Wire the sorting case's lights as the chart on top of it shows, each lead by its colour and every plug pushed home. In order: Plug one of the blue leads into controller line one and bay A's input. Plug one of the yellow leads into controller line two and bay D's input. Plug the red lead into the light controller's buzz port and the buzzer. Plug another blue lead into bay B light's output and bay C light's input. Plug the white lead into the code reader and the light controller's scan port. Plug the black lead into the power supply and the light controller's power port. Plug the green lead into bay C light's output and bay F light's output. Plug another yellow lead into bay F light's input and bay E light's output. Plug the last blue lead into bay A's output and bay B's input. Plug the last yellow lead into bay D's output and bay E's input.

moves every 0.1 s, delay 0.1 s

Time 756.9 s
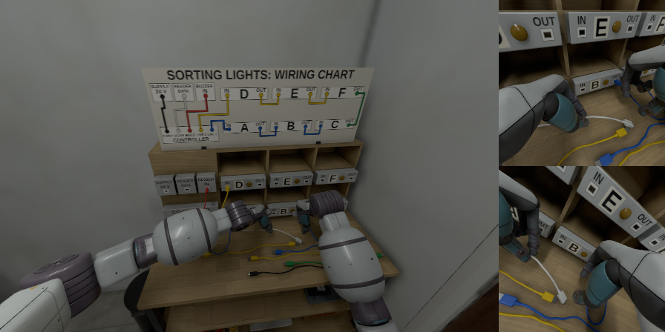C530 R562658392503600502499499600020t522530653i523586655m508554593e584658267 L525662392549587500501500400000t522453654i525432656m509444578e399615306 E500529

R500500499499503502500 L499499501
R500500499499502501500 L499499501
hold
hold
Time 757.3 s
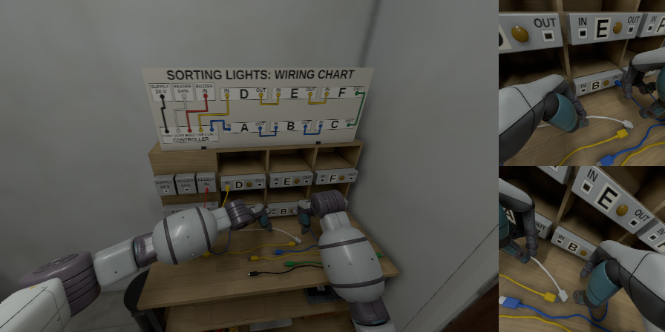C530 R561659391500600500503500600020t522530653i523586655m508554593e583658267 L525662393549587500501500400000t522453654i525432656m509444578e398614306 E500529

hold
hold
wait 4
R500500501500500502500 L500499500
R500500502500500503500 L499497500
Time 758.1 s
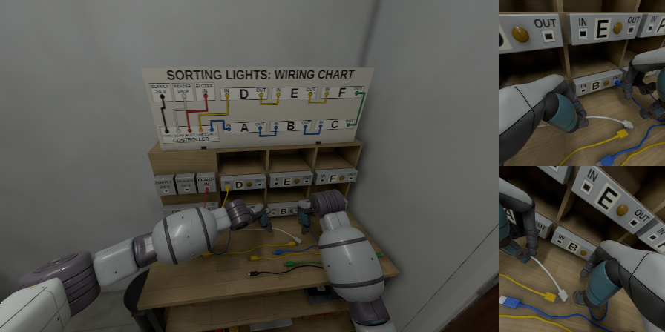C530 R561658391499600500502500600020t522530653i523586655m508554593e583658268 L525662393549587500501500400000t522453654i525432656m509444578e398614306 E500529

R500499502500500504500 L499493501
R500499502500500506500 L499491501
R500500503501500507500 L499490501
R500501503501501507500 L499491501
